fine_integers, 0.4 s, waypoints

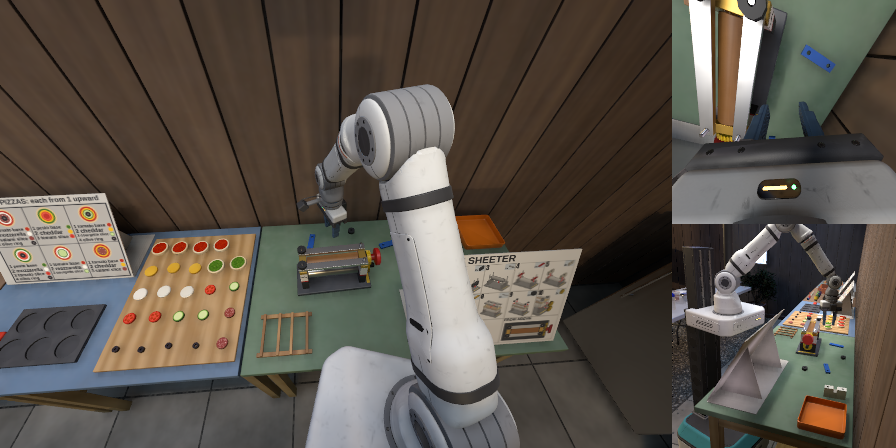R 521 287 160, 1 0 -100, 76 65 1, 42. Base. Camera -1 166 810, 64 13 -76, 20 -98 0
52054,28724,15964,13195,28445,98,4180,0,0,0

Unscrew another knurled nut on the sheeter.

41241,33297,19514,22046,22385,74,4179,12,0,2
